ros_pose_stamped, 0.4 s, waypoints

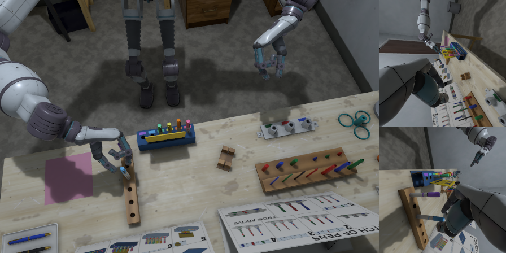R 856 -13 140, 62 34 -71, -48 88 0, 16, tips 21 32 153, 23 84 155, 9 55 93. L 600 481 272, 75 18 -64, -24 97 0, 8, tips 22 -38 154, 23 -78 155, 9 -54 93. Base. Camera 1138 203 987, -44 1 -90, 1 100 1
right_pose: {position: {x: 0.8557, y: -0.0133, z: 0.1400}, orientation: {x: -0.230, y: 0.895, z: 0.095, w: 0.370}}
right_gripper: {position: 0.0162}
right_thumb: {thumb_x: 0.0211, thumb_y: 0.0324, thumb_z: 0.1529}
right_index: {index_x: 0.0226, index_y: 0.0835, index_z: 0.1550}
right_middle: {middle_x: 0.0088, middle_y: 0.0546, middle_z: 0.0932}
left_pose: {position: {x: 0.6002, y: 0.4810, z: 0.2719}, orientation: {x: -0.108, y: 0.899, z: 0.049, w: 0.421}}
left_gripper: {position: 0.0078}
left_thumb: {thumb_x: 0.0216, thumb_y: -0.0380, thumb_z: 0.1536}
left_index: {index_x: 0.0233, index_y: -0.0781, index_z: 0.1548}
left_middle: {middle_x: 0.0089, middle_y: -0.0541, middle_z: 0.0932}
base: {forward: 0.0000, left: 0.0000, turn_left: 0.000}

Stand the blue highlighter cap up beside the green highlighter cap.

right_pose: {position: {x: 0.8645, y: -0.0084, z: 0.1263}, orientation: {x: -0.229, y: 0.895, z: 0.094, w: 0.372}}
right_gripper: {position: 0.0164}
right_thumb: {thumb_x: 0.0213, thumb_y: 0.0320, thumb_z: 0.1529}
right_index: {index_x: 0.0224, index_y: 0.0838, index_z: 0.1550}
right_middle: {middle_x: 0.0088, middle_y: 0.0545, middle_z: 0.0932}
left_pose: {position: {x: 0.5998, y: 0.4809, z: 0.2723}, orientation: {x: -0.108, y: 0.899, z: 0.049, w: 0.421}}
left_gripper: {position: 0.0075}
left_thumb: {thumb_x: 0.0218, thumb_y: -0.0380, thumb_z: 0.1536}
left_index: {index_x: 0.0230, index_y: -0.0780, index_z: 0.1548}
left_middle: {middle_x: 0.0089, middle_y: -0.0542, middle_z: 0.0934}
